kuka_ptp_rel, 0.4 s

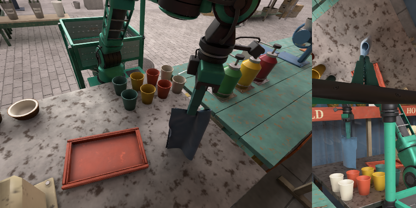R joints -5 28 -12 64 -54 84 2, 896 -12 245, 3 -1 -100, 73 -68 3, 3. Camera 1082 -288 558, -57 43 -70, 52 85 10

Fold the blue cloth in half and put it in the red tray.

PTP_REL {A1 7.90, A2 -2.75, A3 5.45, A4 0.89, A5 6.72, A6 3.54, A7 3.94}
GRIP(0.2)
